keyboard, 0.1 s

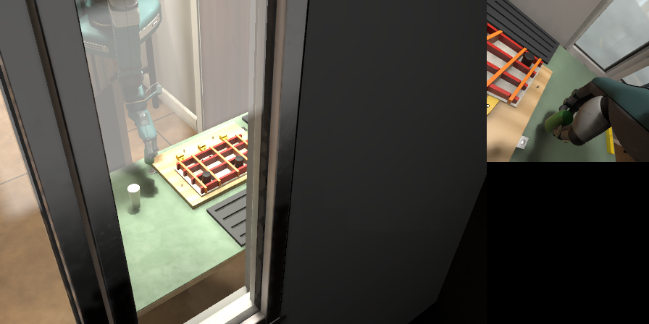R -283 1145 1362, -6 100 7, 40 9 -91, 24, tips 15 25 124, 24 64 126, 7 65 125. Base. Camera 1257, 1 66 75, 100 -1 0

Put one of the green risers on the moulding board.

> d22 w9 q4 x15
